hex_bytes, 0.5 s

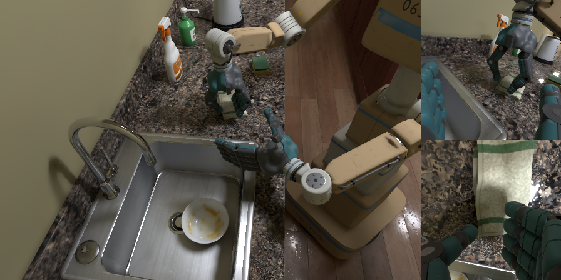R 9 726 767, 6 100 1, 98 -6 16, 41, tips 0 -35 180, 43 32 184, 14 32 184, -14 32 184, -43 32 184. L 65 659 569, -57 11 81, 78 -23 58, 156, tips 0 97 180, 43 -93 183, 14 -93 183, -14 -93 183, -43 -93 183. Camera 1650, -6 77 64, 100 8 0

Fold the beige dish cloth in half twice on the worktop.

94585983571A8037FDDCB8008697FF80078D7FF80078D7FF80078D7FF80078D7FF8008007FF800800800000800800800800800800800800800800800800800800800
